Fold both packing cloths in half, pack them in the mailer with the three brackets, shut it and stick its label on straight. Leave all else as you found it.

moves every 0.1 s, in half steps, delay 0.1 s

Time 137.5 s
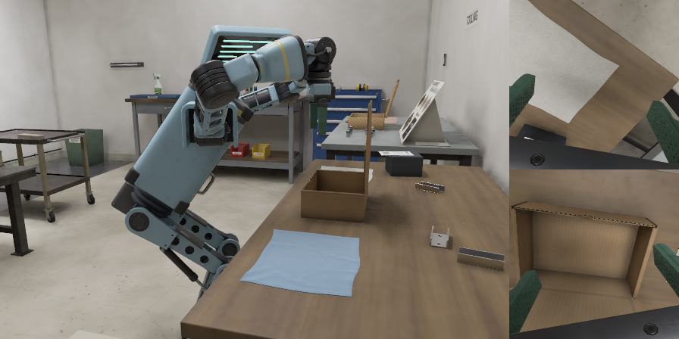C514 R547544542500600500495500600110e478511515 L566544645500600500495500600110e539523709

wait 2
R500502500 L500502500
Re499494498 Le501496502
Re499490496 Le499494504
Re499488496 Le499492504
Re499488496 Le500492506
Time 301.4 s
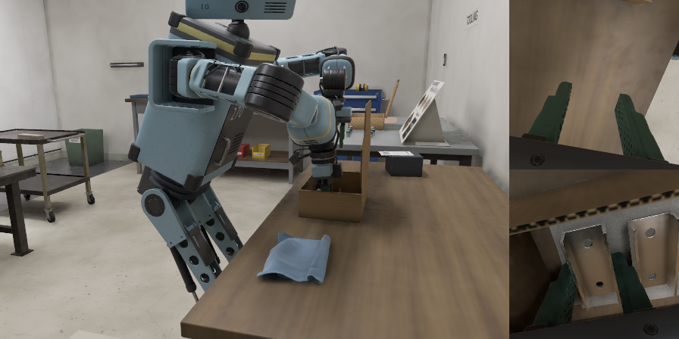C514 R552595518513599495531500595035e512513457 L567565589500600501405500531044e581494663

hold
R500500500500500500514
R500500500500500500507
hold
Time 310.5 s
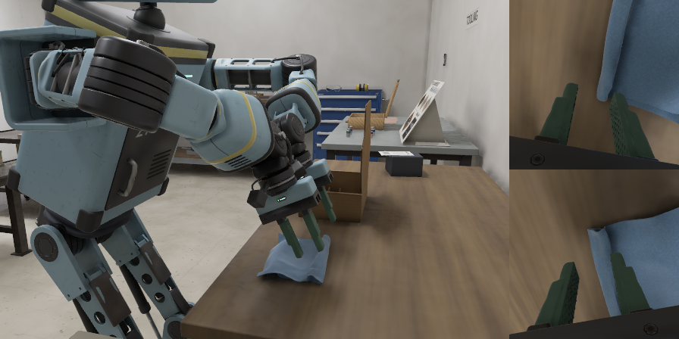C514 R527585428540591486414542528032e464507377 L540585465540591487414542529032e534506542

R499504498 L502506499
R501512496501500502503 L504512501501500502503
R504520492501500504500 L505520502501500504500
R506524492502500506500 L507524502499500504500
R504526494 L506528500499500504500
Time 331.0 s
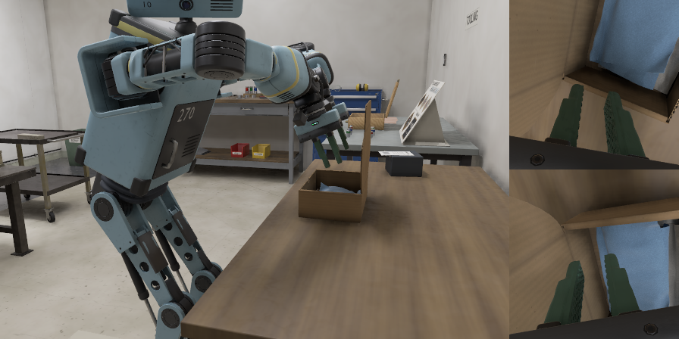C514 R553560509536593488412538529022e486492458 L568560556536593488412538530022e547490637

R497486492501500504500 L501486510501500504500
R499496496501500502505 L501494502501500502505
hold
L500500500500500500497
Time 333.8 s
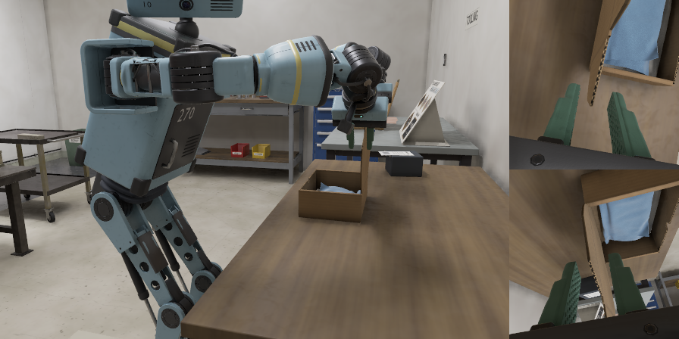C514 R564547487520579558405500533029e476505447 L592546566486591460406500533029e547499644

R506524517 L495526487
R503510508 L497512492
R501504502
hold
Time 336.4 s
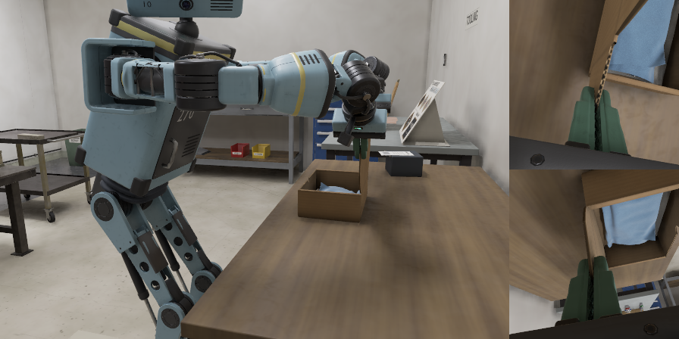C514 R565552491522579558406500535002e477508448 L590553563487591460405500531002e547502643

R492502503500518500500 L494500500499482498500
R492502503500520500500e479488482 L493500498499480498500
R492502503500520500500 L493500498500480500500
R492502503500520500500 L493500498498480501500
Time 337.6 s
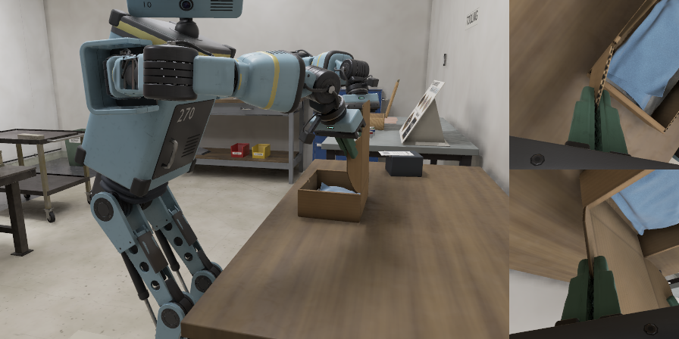C514 R561553494547578542431502572002e465503440 L586553563508590457401502487002e545498654

R494502508500518500500 L493500498499482498500
R496500508500514500500e497486499 L493500498500484500500
R496500506500510500500 L495500498500488500500e498488501
hold
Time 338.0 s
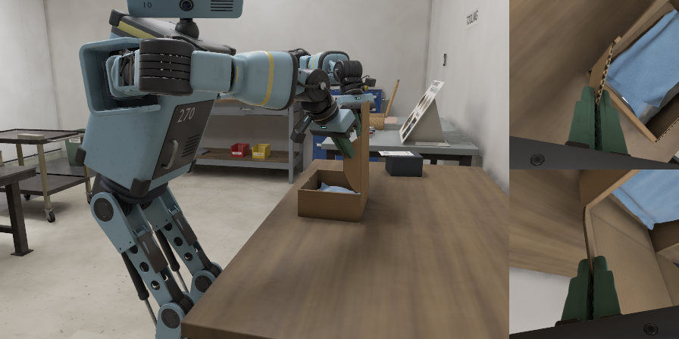C514 R560553495552578536441503580002e464501439 L585553563514589458404503474002e544496656

hold
hold
hold
R499502504500506500500 L497500499500494500500
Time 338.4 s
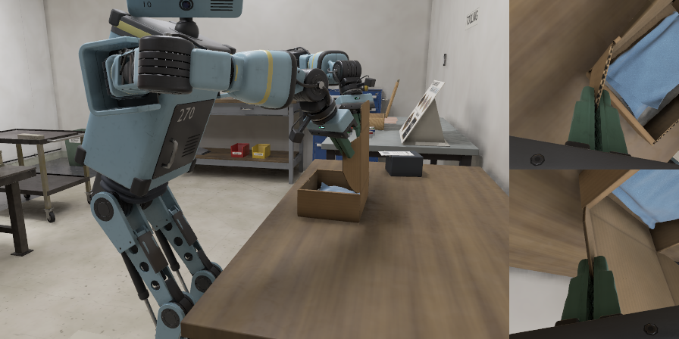C514 R559553495553578535442503581002e463500439 L585553563515589458404503473002e544495656

R498502507499512498500 L493502498499488498500
R496500508499518498500 L490502497499482498500
R497500510500524500500 L490502497500478500500
R498500511500526500500 L490502497498476501500
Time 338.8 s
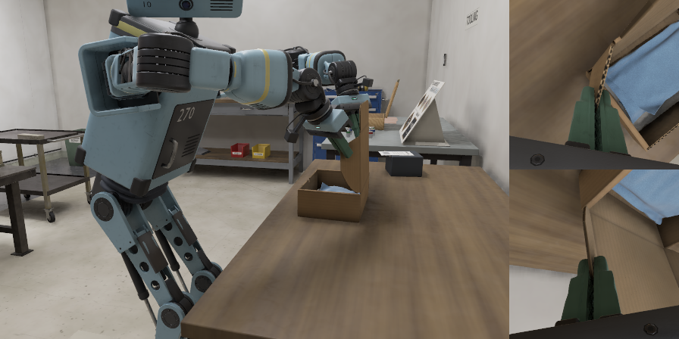C514 R558553496557577529451504587002e463499439 L583553563520589459407504462002e544494657

R498502511499524498500 L490502497497474499500
R498502511499524498500 L490502495499474498500
R498502511500526500500 L491502493499474498500
R498502511502526499500 L491502493497474499500
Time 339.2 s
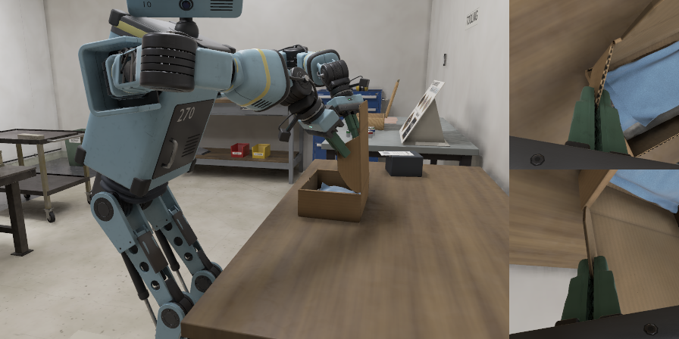C514 R558553498563576517469504595002e464499440 L581553562529588463417504445002e543493656

R498502511501524497500e519500512 L491500493497476499500
R498502511501524497500 L491500493497476499500
R498502511501524497500 L491500493497476499500e504488480
R498504511501524496500 L491502493497474499500
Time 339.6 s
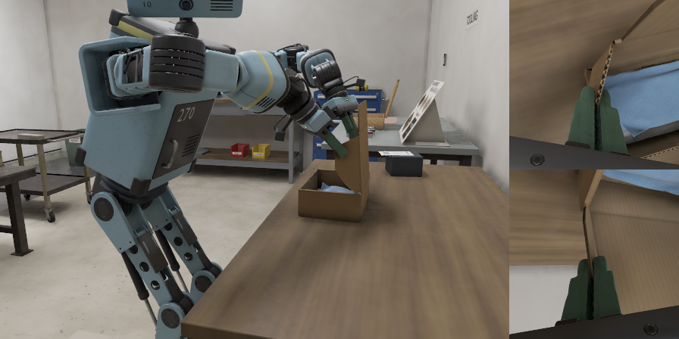C514 R557553500567574505489504599002e468499442 L579553561537587467429504430002e544492654

R498504511501524496500 L489502493497474497500
R498504513501524496500 L489502493497476497500
R500504513501524496500 L491502493497476497500
R498506513501524496500 L491502493497476497500
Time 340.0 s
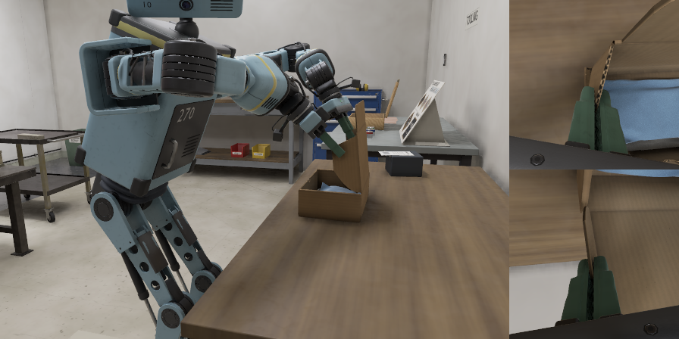C514 R556554503569572492508503600002e473502445 L577554560545585473444503417002e545490651

R498506513500524494500e529506524 L491504493496476495500
R496506514502524493500 L491504493494476496500
R498506513501522491500 L489504493494476494500
R496506514500522489500 L489506493494478494500
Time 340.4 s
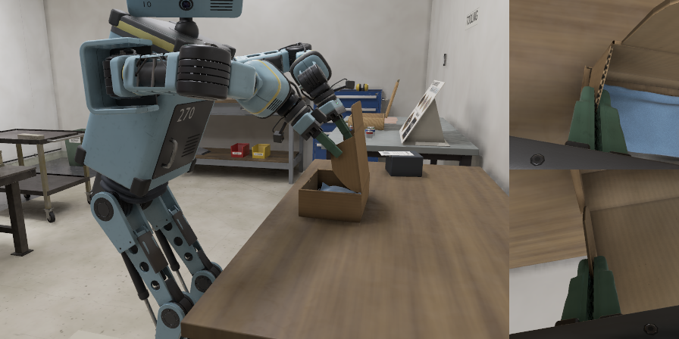C514 R556554505571568479527501596002e479503450 L575555559553582478461501408002e546491646

R494508513500522489500 L487506492493480492500
R491512512499516484500 L485508495493484486500
R489514510495510480500 L485510499492490482500e503508484
R488514508497506484500e510516511 L485510501495494485500
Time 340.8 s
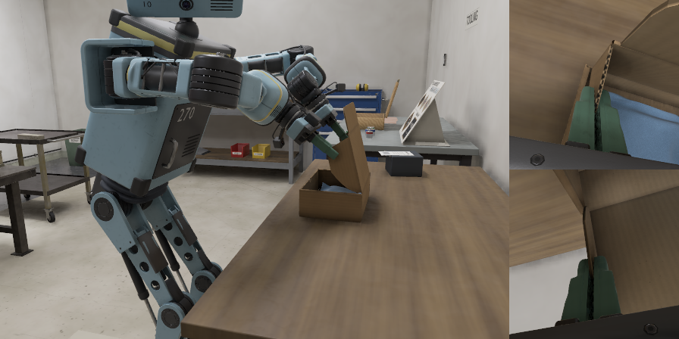C514 R554556507574559469540498591002e484508454 L573556558563575482475498403002e547493642

R491510505496502489500 L487508500496498489500
R495506504498500494500
hold
hold
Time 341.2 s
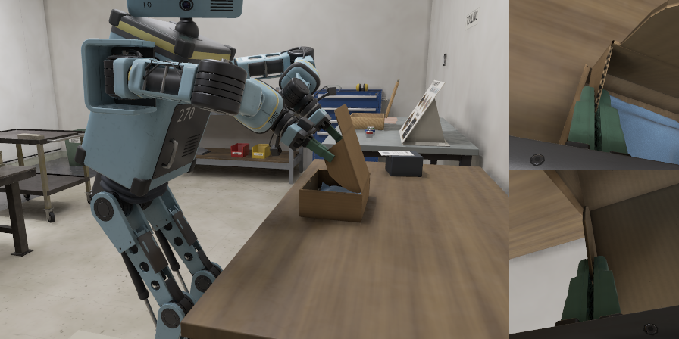C514 R552557508578553466542497591002e485510456 L571557559569570481477497403002e547495641

R496504501499500498500 L496502499499500498500
R494506502497500492500 L494506500497500492500
R492510503494500489500 L492510501496500489500
R492512503493500486500 L492512503497500484500
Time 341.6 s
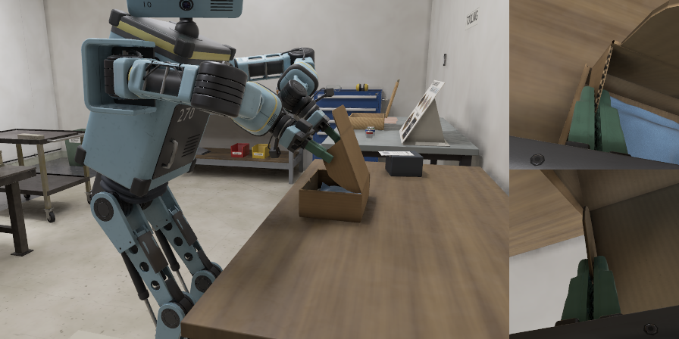C514 R551558508580549465542496591002e485511456 L570558559571567480477496403002e547496641

R491512503492500484500 L491512505496500482500
R491512503492500484500 L491512505494500483500
R491514503494500483500 L491514505495500485500
R491514503494500483500e507516513 L493514505494500483500e502516489
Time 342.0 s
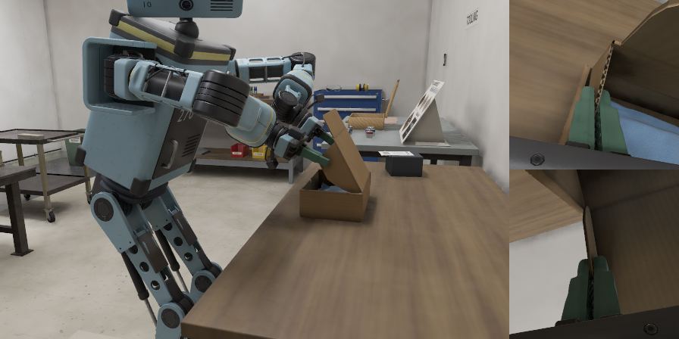C514 R549561509585537463541496591002e486516458 L568561560579557477476494403002e547500640

R489516506494500483500 L491514503494500483500e502498476
R489514506494500483500 L490514501495500485500e501474455
R491516503495500485500 L486518496495500485500e498444420
R492514503495500485500 L490514501495500485500e488422400
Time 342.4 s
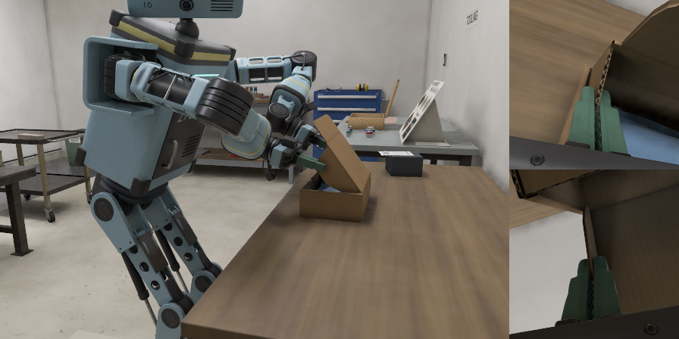C514 R547564510589525461541495591002e487520460 L566564560585545474475492403002e548500635

R495510504493500487500 L495512504498500488500e485440414
R498506505495500491500 L499508504499500492500e487472445
R501502504 L501504502499500496500e493490473
hold
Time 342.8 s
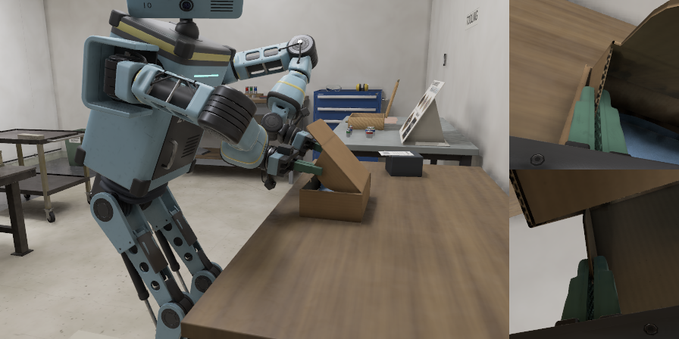C514 R546566510590516460541494591002e488524463 L565566561589537473474492404002e545488619

hold
L500502500
L500500500
hold
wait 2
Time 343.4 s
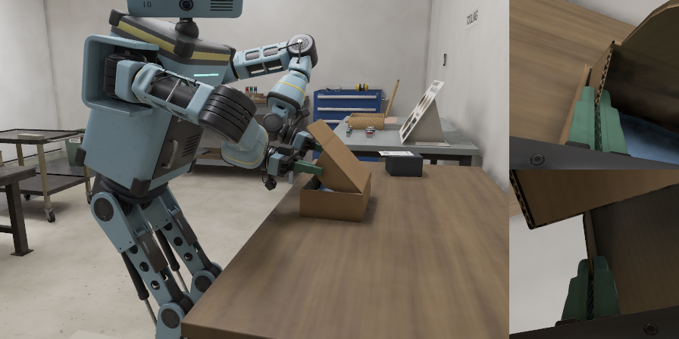C514 R546566510590516460541494591002e488524463 L565566561589537473474492404002e545488618

hold
hold
hold
hold
L500500500500500500518
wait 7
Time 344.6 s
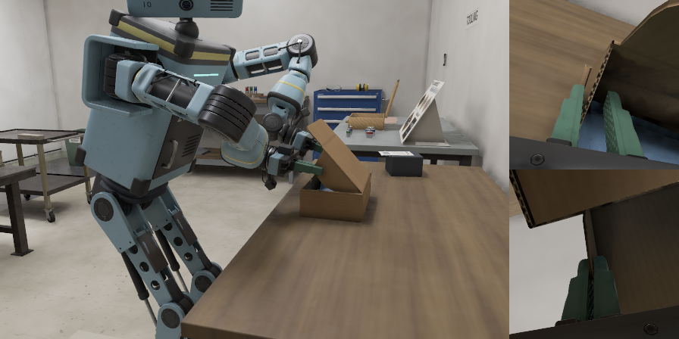C514 R546566511590516460541494591002e488524463 L565566561589537473474492404021e545488618

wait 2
R498504501499500496500 L480494505502500506500e503500516
R496506499498500494500e493520498 L463488509505500513500e504500530
R495508498497500492500e489528498 L462480513508504518500e501480538
R495508498497500492500e489526500 L469476515513512519500e494458542
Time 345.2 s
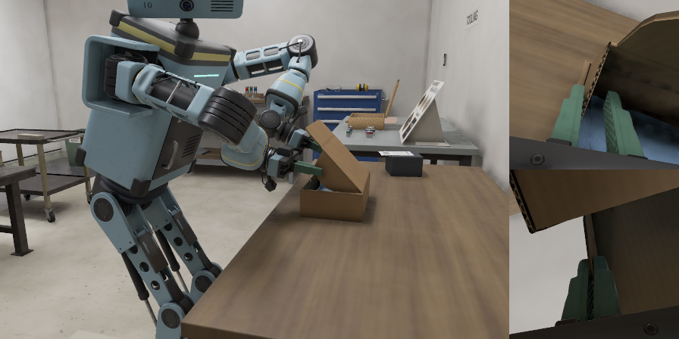C514 R546567511591514461540494591002e488526463 L561565562587542474475492404021e546488621

R497508499496502495500e492524503 L480480522517518517500e492460562
R498506501499502496500e492520501 L492480526518522515504e491472584
R500504500499500496500e489520500 L500482532517524513500e489480595
R500504500e489520498 L503484533517526511500e483482597
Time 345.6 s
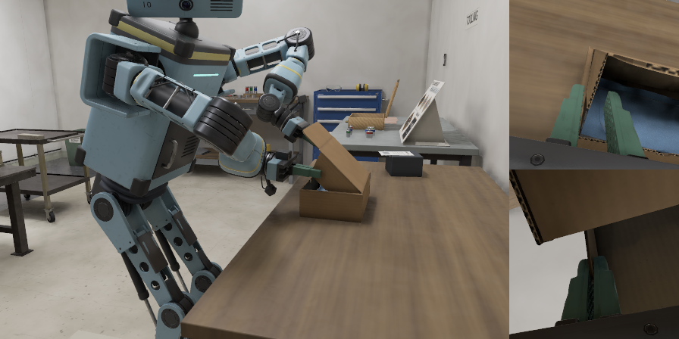C514 R545568510591509460540494591002e486531463 L557560566578555470464500407024e544480634

R500504500499500498500e490516497 L505480526517526511500e478482588
Re493514498 L505478520518526509500e476484576
L505476513517528507500e474482566
L504474511517528507504e474484558
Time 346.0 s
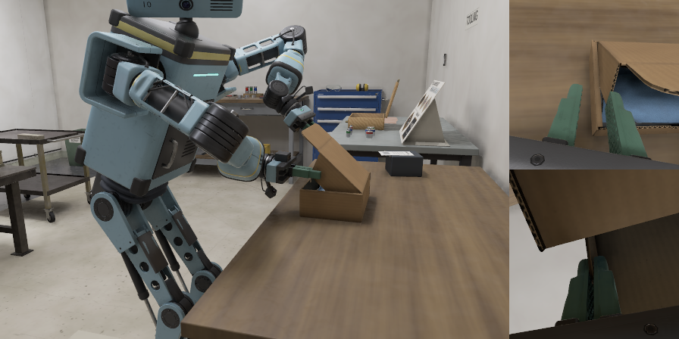C514 R545568511592507461540494592002e484534462 L558556572566565463446508416024e540476653

L506472511517526507500e474484547
L506474511517526507503e475486538
L506474506517528507500e478486533
L506472504517528507503e479486526
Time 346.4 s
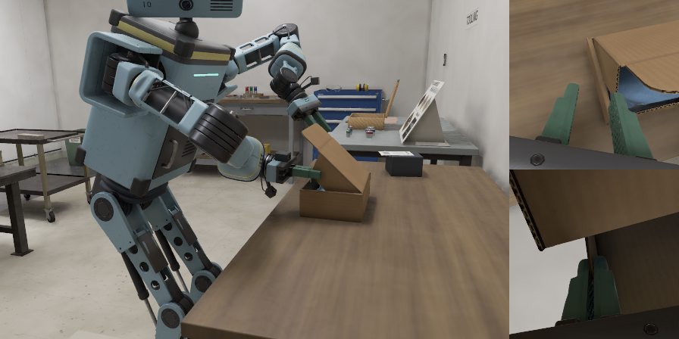C514 R545568511592507461540494592002e484534462 L559550575555573460430515430031e535473664

L505472502519528506500e484486520
L503474501519528506504e489490510
L500472494518526504500e494488502
L499470485518526504504e501492491
